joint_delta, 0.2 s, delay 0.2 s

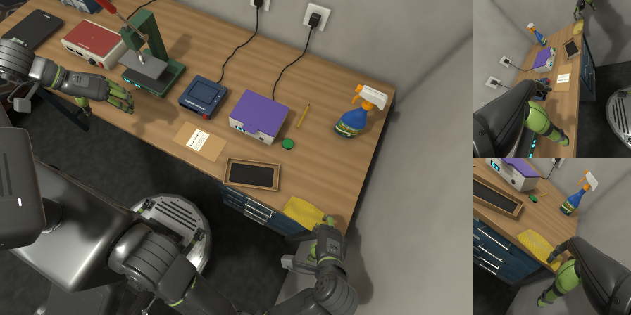R joints -24 54 70 109 80 -96 -18, 286 -557 828, 8 2 -100, 99 8 8, 87, tips 10 -15 121, 21 62 125, 4 112 125, -10 41 66, -22 39 59. L joints 112 61 -67 133 -68 77 -155, 301 127 970, 1 -1 -100, -57 82 -2, 96, tips 15 12 123, 21 -106 124, 4 -106 125, -13 -107 122, -28 -104 102. Torso joints 219. Camera 143 -374 1545, 33 18 -93, 48 -88 0

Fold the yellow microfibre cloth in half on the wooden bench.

R499453543550492497503499t500500500i500500500m501500501r500500499l500500500
